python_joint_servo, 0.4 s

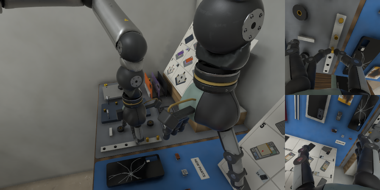R joints 120 47 -124 133 -68 8 82, 398 -221 193, 0 0 -100, 0 100 0, 126, tips 0 -75 145, 23 74 147, 0 74 147, -23 74 147. L joints 89 11 -117 109 -64 -10 -98, 392 20 31, 0 0 -100, -25 -97 0, 4, tips 0 12 144, 23 -89 139, 0 -10 146, -23 -85 142. Torso joints 756. Base. Camera 188 -349 464, 46 71 -53, 82 -57 -5
right.servo_j([2.097, 0.813, -2.160, 2.318, -1.193, 0.132, 1.425])
right.gripper.move(0.126)
right.move_thumb(0.000, -0.075, 0.145)
right.move_index(0.023, 0.074, 0.147)
right.move_middle(0.000, 0.074, 0.147)
right.move_ring(-0.023, 0.074, 0.147)
left.servo_j([1.554, 0.189, -2.045, 1.898, -1.116, -0.168, -1.715])
left.gripper.move(0.004)
left.move_thumb(0.000, 0.012, 0.144)
left.move_index(0.023, -0.089, 0.139)
left.move_middle(0.000, -0.010, 0.146)
left.move_ring(-0.023, -0.085, 0.142)
torso.move(0.756)
base.move(0.000, 0.000, 0.000)

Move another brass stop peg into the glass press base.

right.servo_j([2.097, 0.811, -2.160, 2.318, -1.193, 0.133, 1.426])
left.servo_j([1.578, 0.256, -2.012, 1.933, -1.151, -0.149, -1.566])
left.gripper.move(0.000)
left.move_thumb(0.000, 0.002, 0.140)
left.move_index(0.023, -0.083, 0.143)
left.move_middle(0.000, 0.006, 0.138)
left.move_ring(-0.023, -0.089, 0.139)
